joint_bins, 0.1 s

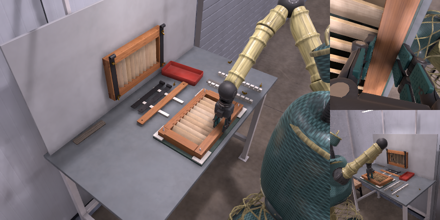R joints 129 20 53 134 -74 -51 -5, 467 11 54, 0 0 -100, -98 -19 0, 39. Torso joints 597. Base. Camera -108 895 1127, 55 -48 -69, -66 -75 0

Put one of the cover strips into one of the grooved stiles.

128 128 128 128 128 128 128 113 128 128 128 128
